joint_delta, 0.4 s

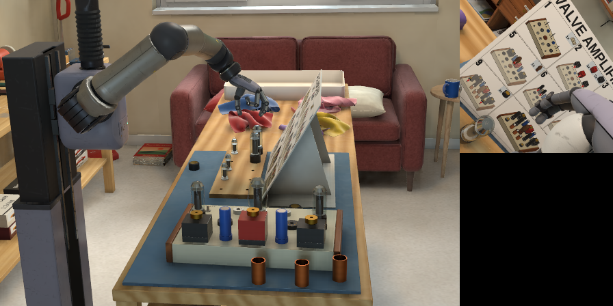R joints 129 6 70 100 -92 -70 94, 458 129 180, 0 0 -100, 100 0 0, 46, tips 12 10 104, 20 69 105, 5 68 105, -8 34 55. Torso joints 731. Base. Camera 669 -1846 718, -13 94 -31, 99 13 -3

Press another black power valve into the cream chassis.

R462435478456470522536501t500500500i500500500m500500500r500500500 B500500500
